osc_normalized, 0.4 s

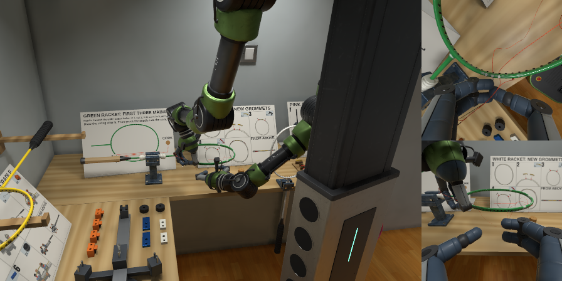R 414 97 911, 92 -30 -24, -28 -95 10, 29, tips 0 -23 130, 12 22 131, -12 22 131. L 534 158 894, 22 3 -97, -87 -44 -21, 0, tips 0 5 128, 12 -5 130, -12 -4 130. Base. Camera -555 660 1561, 79 -45 -42, -49 -87 3

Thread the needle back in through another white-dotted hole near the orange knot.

[0.000, 0.000, 0.000, 0.000, 0.000, 0.000, 0.54, 0.000, 0.000, 0.000, 0.000, 0.000, 0.000, 0.000, 0.000, 0.000, 0.000, 0.000, 0.000, 0.000, 0.000, 0.000, 1.00, 0.000, 0.000, 0.000, 0.000, 0.000, 0.000, 0.000, 0.000, 0.000, 0.000, 0.000, 0.000]
